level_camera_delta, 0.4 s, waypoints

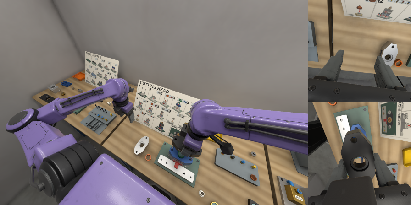R 137 429 155, 0 100 0, 49 0 87, 56. L -153 481 333, 0 100 0, 84 0 -54, 66. Base. Camera 651, 0 73 68, 100 0 0

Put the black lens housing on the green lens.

R500539498500499500488 L500500500 B500500500
